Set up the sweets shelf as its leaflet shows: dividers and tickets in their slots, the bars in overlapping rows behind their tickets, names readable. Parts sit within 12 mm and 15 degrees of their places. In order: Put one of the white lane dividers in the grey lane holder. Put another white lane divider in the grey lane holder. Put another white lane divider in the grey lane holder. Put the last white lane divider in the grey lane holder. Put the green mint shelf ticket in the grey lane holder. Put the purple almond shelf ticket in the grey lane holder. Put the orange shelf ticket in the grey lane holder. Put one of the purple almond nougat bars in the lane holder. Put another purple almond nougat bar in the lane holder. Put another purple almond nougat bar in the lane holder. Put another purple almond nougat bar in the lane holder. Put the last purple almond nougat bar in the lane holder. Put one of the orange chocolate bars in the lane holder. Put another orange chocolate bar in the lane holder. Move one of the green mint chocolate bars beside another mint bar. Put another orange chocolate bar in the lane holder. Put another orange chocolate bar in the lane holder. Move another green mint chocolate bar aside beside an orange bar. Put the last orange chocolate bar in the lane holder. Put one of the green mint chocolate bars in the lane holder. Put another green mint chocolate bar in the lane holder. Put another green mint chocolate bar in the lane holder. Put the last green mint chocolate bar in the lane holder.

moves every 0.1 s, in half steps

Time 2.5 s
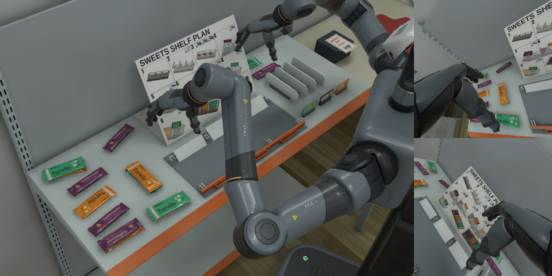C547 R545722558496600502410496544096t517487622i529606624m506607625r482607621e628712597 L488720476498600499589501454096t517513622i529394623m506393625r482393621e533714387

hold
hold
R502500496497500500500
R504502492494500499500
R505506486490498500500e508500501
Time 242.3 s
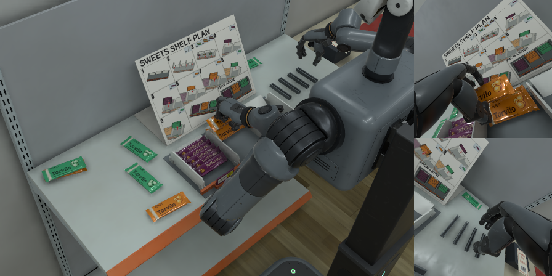C547 R599757598497600503434496575042t517517624i526576625m506576625r487540567e692706534 L525774534469590531567544441024t517481608i526426609m506455564r486458556e516745421

L521518514505500503500
hold
hold
hold
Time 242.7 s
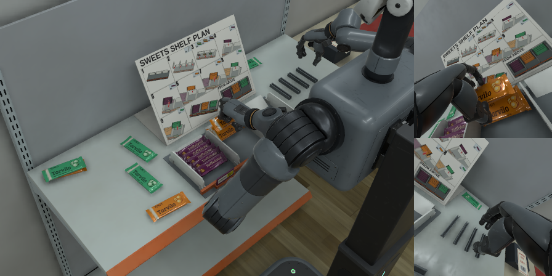C547 R598757598497600503434496575042t517517624i526576625m506576625r487540567e692706534 L526775536468589533567546441024t517481608i526426609m506455564r486458556e517745423

L504522502504500499500
L508544501507502497500
L507552499506502498500
L504550499504500499500
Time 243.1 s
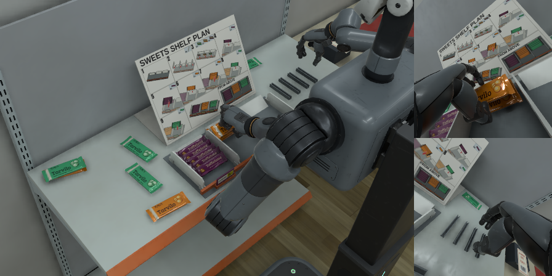C547 R599757598497600503434496575042t517517624i526576625m506576625r487540567e692706534 L528784536469588537567547443024t517481608i526426609m506455564r486458556e519746422

L506542501
L503528500e499500506
L503514500
hold
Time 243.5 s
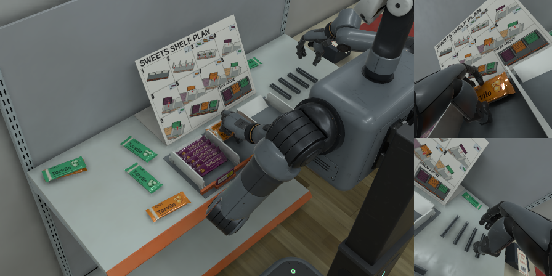C547 R599757598497600503434496575042t517517624i526576625m506576625r487540567e692706534 L528789536469588537567548443024t517481608i526426609m506455564r486458556e520747423

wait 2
Lt501496499i500504499
L502500499t500500501i500501500
L504500499t500501500i500499500
L504498499t500502500i500498500
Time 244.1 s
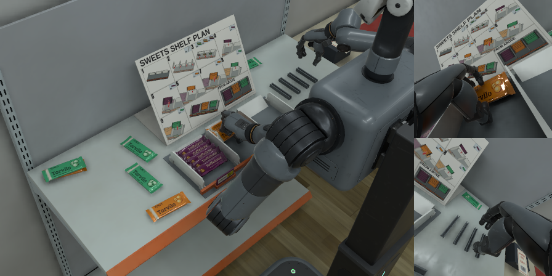C547 R599757598497600503434496575042t517517624i526576625m506576625r487540567e692706534 L529789536469588537567548443024t517482608i526426609m506455564r486458556e520747423

L503498497t500503500i500497500m500500501r500500501
L502500496t500505502i500495502m500501505r500501504
L502500496m500500506r500502506
Lm500500506r500502507
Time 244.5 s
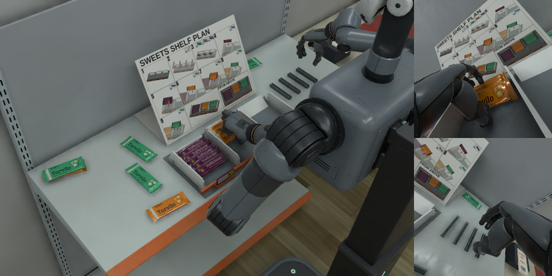C547 R599757598497600503434496575042t517517624i526576625m506576625r487540567e692706534 L529789535469588537567548443031t517486609i527421611m506456568r487459560e520747423

Lm500500505r500501505
hold
Lt501501500
hold
L500498497t501502502i500499502m500500501r500500501
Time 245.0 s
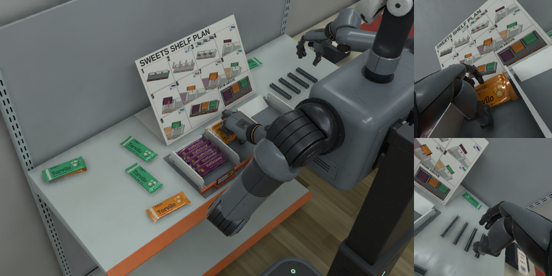C547 R599757598497600503434496575042t517517624i526576625m506576625r487540567e692706534 L529789535469588537567548443032t517487610i527420611m506456573r487460565e520747422

L507478489t500502503
L510456484t500501502i500499501m500500501r500500501
L502444483m500500501r500500501
L486444483497500500500
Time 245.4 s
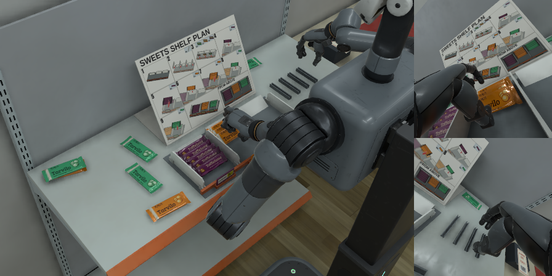C547 R599757598497600503434496575042t517517624i526576625m506576625r487540567e692706534 L530781532469588537567548443035t517489612i527419613m506456574r487460566e520746419

L452462469492502496500e464478465
L418482453489502493500e446462443
L397496442488504492500e443448430
L391500439485504491500e444440427
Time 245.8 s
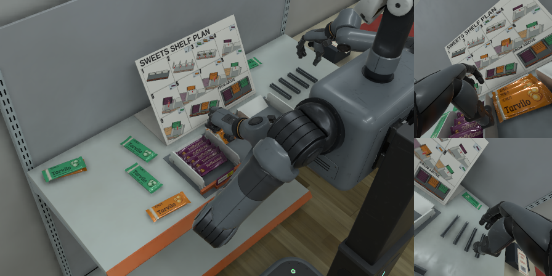C547 R599757598497600503434496575042t517517624i526576625m506576625r487540567e692705534 L515776523474591531568540439034t517488612i527419613m506456575r487460566e510739408

L395496434485504491500e448430429
L401494429485504491500e454420427
L410494418485504491500e461410426
L423498405484502490500e469400424
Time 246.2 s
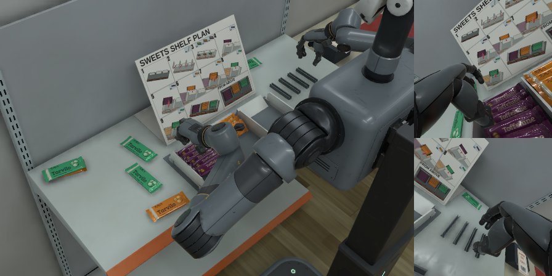C547 R599757598497600503434496575042t517517624i526576625m506576625r487540567e692705534 L494775507482596521568528432034t517488612i527419613m506456575r487460566e500722392

L439500393484502490500e479388424
L454498383485504491500e489372429
L465496374485504491500
L474496372487504490500
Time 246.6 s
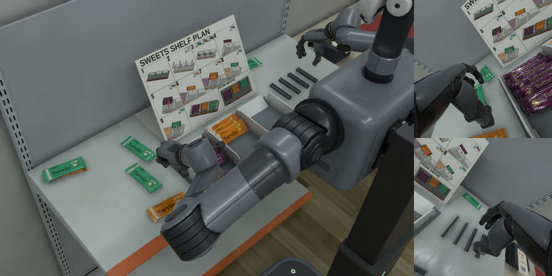C547 R598757598497600503434496575042t517517624i526576625m506576625r487540567e692706534 L484775485488599512568517429034t517488612i527419613m506456575r487460566e497694377

L479506386487504490500
L486516406487504490500
L489530439488502492500
L494536471491502495500
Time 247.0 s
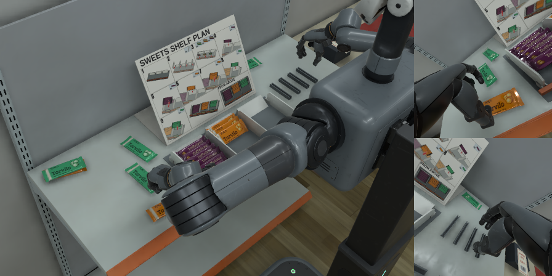C547 R599757598497600503434496575042t517517624i526576625m506576625r487540567e692705534 L480778461496600502567504425034t517488612i527419613m506456575r487460566e498672375

L500524490
hold
hold
hold
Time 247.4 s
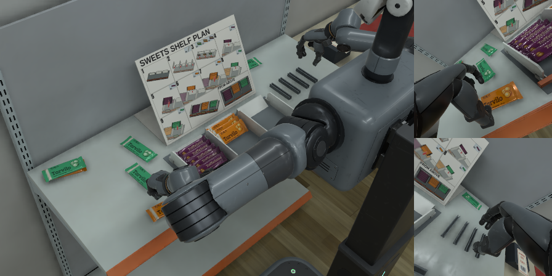C547 R599757598497600503434496575042t517517624i526576625m506576625r487540567e692706534 L480781459497600500566502425034t517488612i527419613m506456575r487460566e498675374

L503522500
L504544499
L503554497499500498500
L500550497
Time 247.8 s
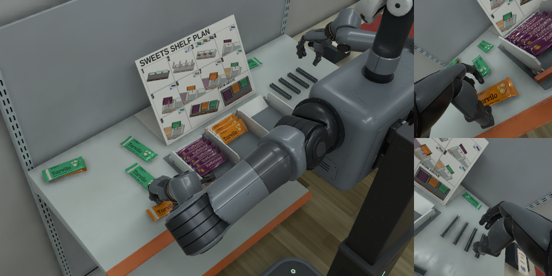C547 R599757598497600503434496575042t517517624i526576625m506576625r487540567e692706534 L481789459498600500566501425034t517488612i527419613m506456575r487460566e500685372

L500538500
L500524503
L500512500
hold
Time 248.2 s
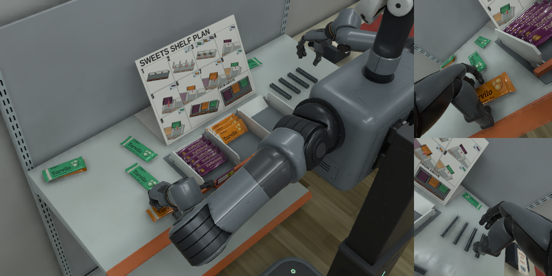C547 R599757598497600503434496575042t517517624i526576625m506576625r487540567e692705534 L481794459498600500566501425035t517489612i527419613m506456575r487460566e501691372

hold
Li500500501
Lt500497497i500503497
Lt500491496i499509496
Lt500493498i500501500
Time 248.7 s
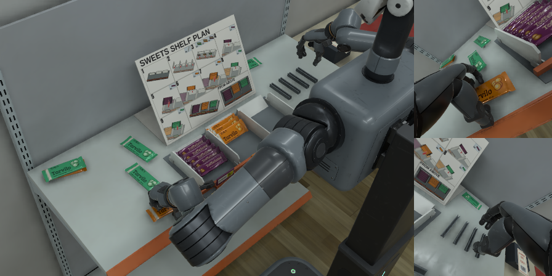C547 R599757598497600503434496575042t517517624i526576625m506576625r487540567e692706534 L481794459498600500566501425032t517487610i527421611m506456575r487460566e501691372

Lt500497500i500502500m500500499r500500499
Lt501495498i500505497m500500497r500500497
Lt501494498i500508496
Lm500500497r500500497
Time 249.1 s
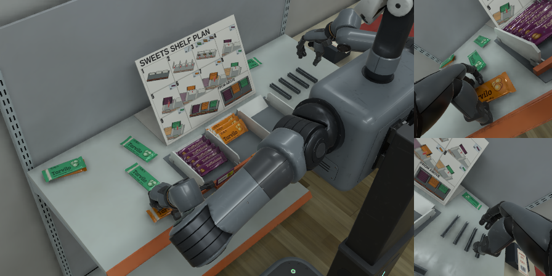C547 R599757598497600503434496575042t517517624i526576625m506576625r487540567e692706534 L481795459498600500566501425025t517482608i527425608m506456572r487460564e501691372

Lt500492498i499508498m500500497r500500497
Lm500500497r500500497
Lt501492498m500500497r500500497
L500496500m500500497r500500497
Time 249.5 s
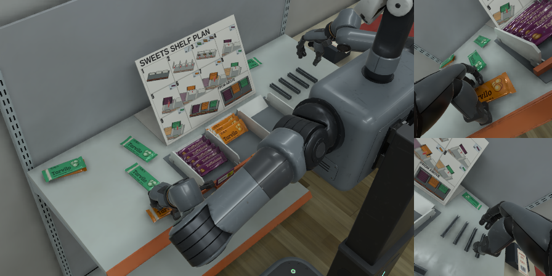C547 R599757598497600503434496575042t517517624i526576625m506576625r487540567e692705534 L481795459498600500566501425024t516481608i526426608m506456569r487460560e501691372

L498478501
L498454501m500500497r500499498e488448504
L500430503e481414515
L500414513501500502500
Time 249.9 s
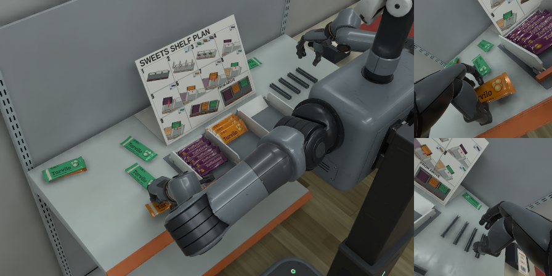C547 R598757598497600503434496575042t517517624i526576625m506576625r487540567e692705534 L480785459498600500566501425024t516481608i526426608m506456565r487459558e499680373

L507422543505500503500m500499498r500499499
L512444575508498507500
L512470601510496510500
L515492614512496511500
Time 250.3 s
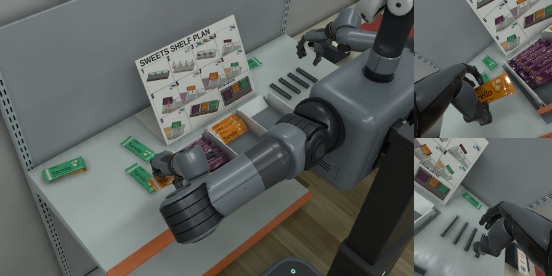C547 R599757598497600503434496575042t517517624i526576625m506576625r487540567e692705534 L482773474493600505567508426025t516481608i526426608m506455563r487458557e497683375

L526504621514496511500
L537504622514494511500e502648566
L552500618514494511500e507630582
L565498612514496511500e517614587
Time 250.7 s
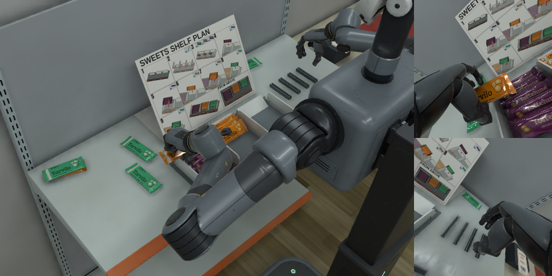C547 R598757598497600503434496575042t517517624i526576625m506576625r487540567e692706534 L489774500485598515569521431025t516481608i526426608m506455563r487458557e497715389

L581498597514496511500e530600584
L594498581513496510500e538588582
L604498570513496510500e546578582
L608498567513496510500e550568583
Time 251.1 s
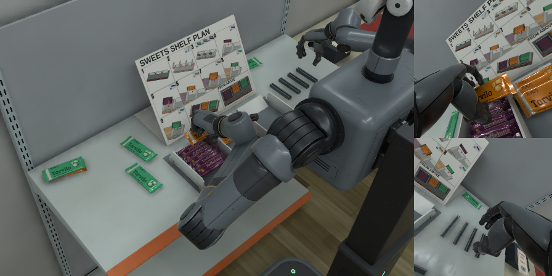C547 R598757598497600503434496575042t517517624i526576625m506576625r487540567e692705534 L509773520476594523569533436025t516481608i526426608m506455563r487458557e505735407

L603500558512498508500e551554575
L592504547509498505500e549540563
L564512531509498505500
L538518518508498507500
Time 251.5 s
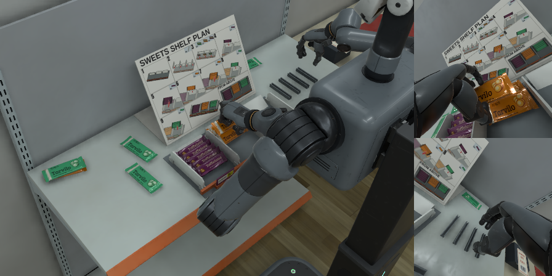C547 R599757598497600503434496575042t517517624i526576625m506576625r487540567e692705534 L528774531470591530568542440025t516482608i526426608m506455563r487458557e515744421

L516516507
hold
L499502498502502499500
hold
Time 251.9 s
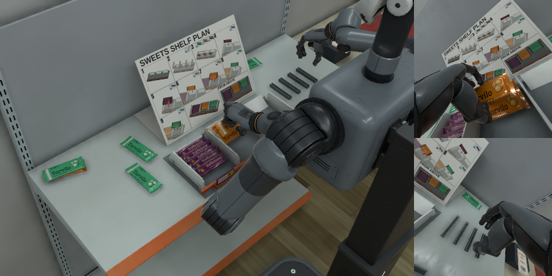C547 R598757598497600503434496575042t517517624i526576625m506576625r487540567e692705534 L530776532469590532567544441025t516482608i526426608m506455563r487458557e516745422

hold
L501520502499498496500
L502542506499498493500
L503552507501498494500
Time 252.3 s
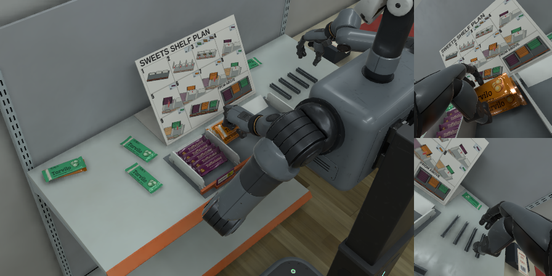C547 R599757598497600503434496575042t517517624i526576625m506576625r487540567e692705534 L530781532471590531569542441025t516482608i526426608m506455563r487458557e518745422

L502550506e505504506
L501540502500500497500e499502506
L498524501
L499510498
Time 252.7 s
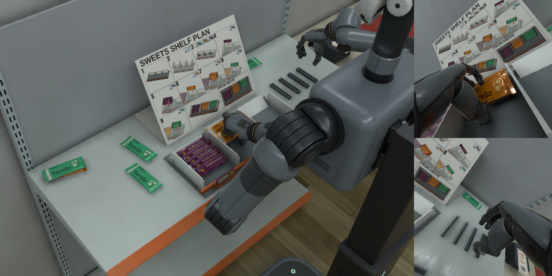C547 R599757598497600503434496575042t517517624i526576625m506576625r487540567e692706534 L530789533473591532570541442025t516482608i526426608m506455563r487458557e518746423

L500502500
hold
L500500500
Lt502494499i500505499r500499500
L502500499t501498500i500502500
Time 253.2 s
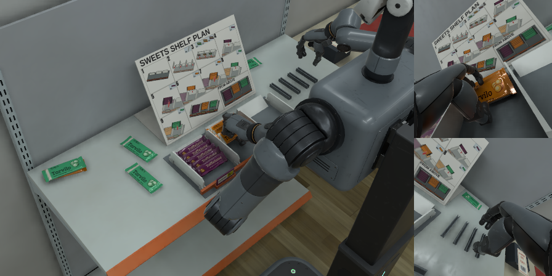C547 R599757598497600503434496575042t517517624i526576625m506576625r487540567e692706534 L530790533473591532570541442025t517482608i526426608m506455563r487458557e518746423

L503498497t500501500i500499500r500501500
L505498496r500501500
L503500495t499502500i500498500
L502500496t499503500i500497500
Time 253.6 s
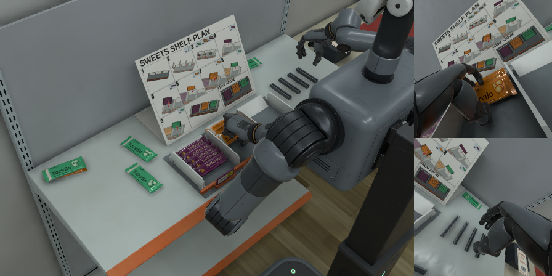C547 R599757598497600503434496575042t517517624i526576625m506576625r487540567e692706534 L531790532473591532570541442026t516483608i527425609m506455563r487458557e519746422

L503498497t500504502i500496502
hold
L503500497
Lt500501500
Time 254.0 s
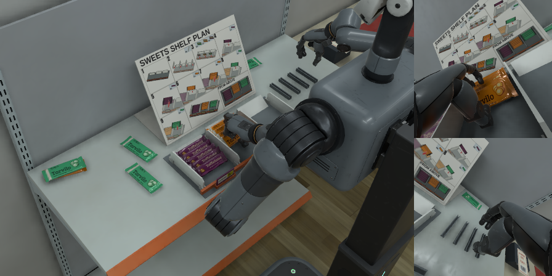C547 R599757598497600503434496575042t517517624i526576625m506576625r487540567e692706534 L531789532473591532570541442032t516486610i527421610m506455563r487458557e519746422

Lm500500502r500500502
Lm500501502
Lm500501502
L500496500
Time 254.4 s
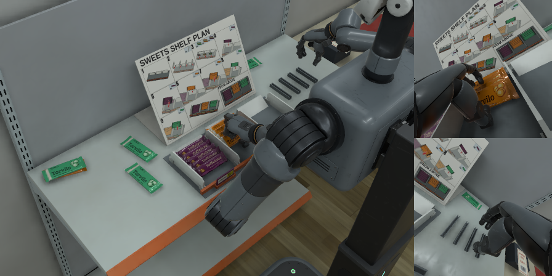C547 R599757598497600503434496575042t517517624i526576625m506576625r487540567e692706534 L532790532473591532570541442032t516487610i527421611m506456565r487458559e519746422

L503476495m500500501
L507452489m500500503r500501502
L508426491t501500500m500500506r500501505e495496497
L507408497m500500506r500501505e492496506
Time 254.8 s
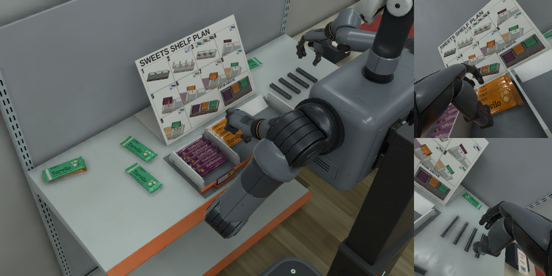C547 R599757598497600503434496575042t517517624i526576625m506576625r487540567e692705534 L533780530473591532570541442032t516487610i527421611m506456569r487459561e518746421

L502404496m500500505r500500505e492496509
L499412493m500500503r500500503e495498509
L502430496m500500502r500500502e497498513
L503448500
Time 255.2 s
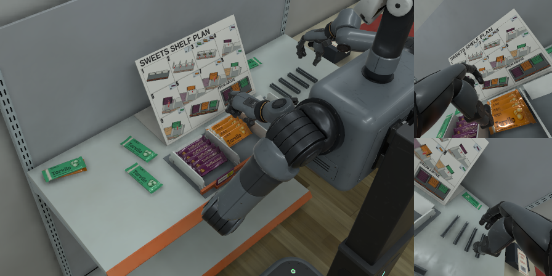C547 R599757598497600503434496575042t517517624i526576625m506576625r487540567e692705534 L533761529473591532570541442032t517487610i527421611m506456574r487459566e517745423

L503472500m500500501r500500501
hold
hold
hold
R500504500 L500504500
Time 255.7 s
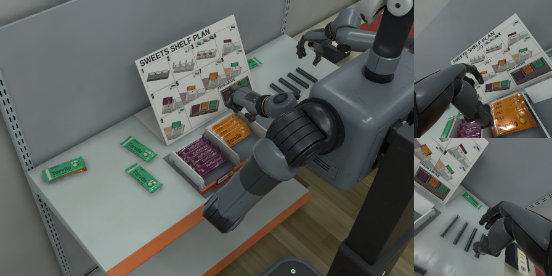C547 R599757598497600503434496575042t517517624i526576625m506576625r487540567e692705534 L534758529473591532570541442032t517487610i527421611m506456575r487459567e517745424

R500518500e499522498 L500518500e500518503
R500534500e499540498 L500534500e500536503
R500546500e500546500 L500546500e500544500
R500550500e499546498 L500550500e502542499
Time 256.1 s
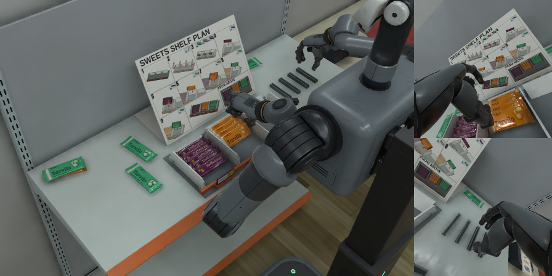C547 R599764598497600503434496575042t517517624i526576625m506576625r487540567e692712534 L534764529473591532570541442032t517487610i527421611m506456575r487459567e517751424

R500550500e499546498 L500550500e500542497
R500540500e498540501 L500540500e500542500
R500522500e501530502 L500524500e499538506
hold
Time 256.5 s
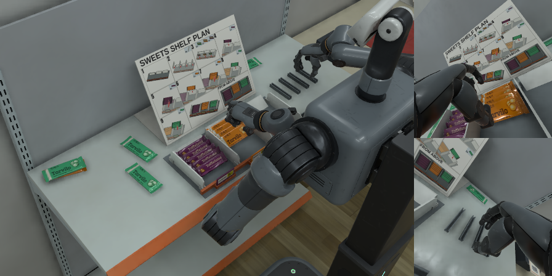C547 R599773598497600503434496575042t517517624i526576625m506576625r487540567e692721534 L534773529473591532570541442032t517487610i527421611m506456575r487459567e517760424

hold
hold
R500502497
hold
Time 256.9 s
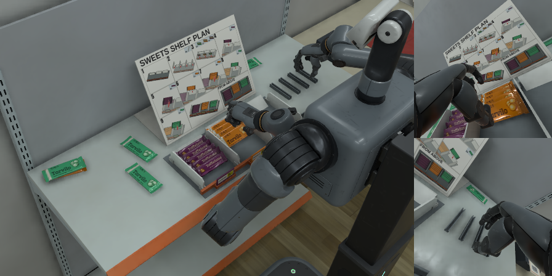C547 R599772598497600503434496575042t517517624i526576625m506576625r487540567e692721534 L534773529473591532570541442032t517487610i527421611m506456575r487459567e517761424

R500494500 L488500494t500501502i500498502
R499476498 L461498487497502500500
R499456498 L431498479493504498500i500498502
R498444501 L405504469492504496500e452464441
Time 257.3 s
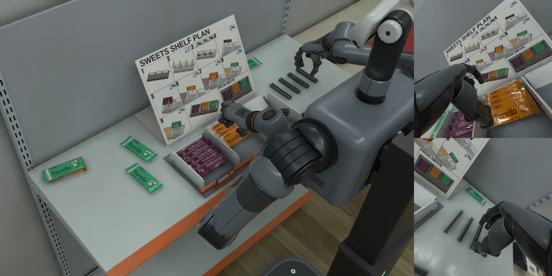C547 R599768598497600503434495575042t517517624i526576625m506576625r487540567e693719535 L526773527474592530569539440034t517488611i527419613m506456575r487459567e513758419

R498444504 L388508467492504496500e446452433
R500452503 L382506469491504495500e450446435
R501468502 L381504471491506495500e455442441
R503486500 L382500472491506495500e457440447
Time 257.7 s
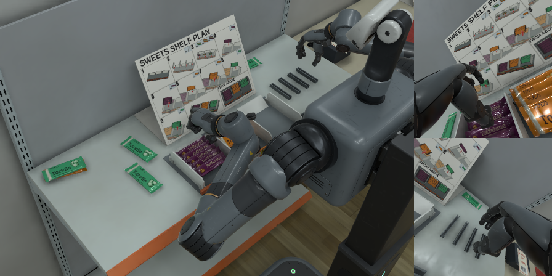C547 R599758598497600503434496575042t517517624i526576625m506576625r487540567e693716536 L501774520479595524568532435034t517488612i527419613m506456575r487459567e502747405

L382498472492504496500e461438455
L382496472492504496500
L382498469491506495500
L382498469492506493500
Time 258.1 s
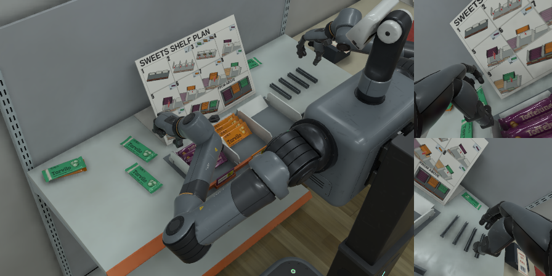C547 R599757598497600503434496575042t517517624i526576625m506576625r487540567e693716536 L475774513483597518567525430034t517488612i527419613m506456575r487459567e494733397

L380500469493504495500e474438480
L379498465492504496500
L377498463492504496500
L380500466493506495500
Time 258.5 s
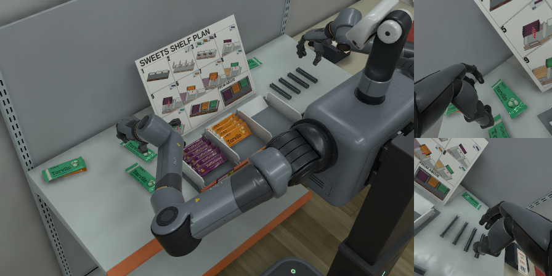C547 R599757598497600503434496575042t517517624i526576625m506576625r487540567e693716536 L449774506488598513565518426034t517488612i527419613m506456575r487459567e489720394

L381502468493506495500
L378504467492504496500
L378504467492504496500
L381502468493504495500
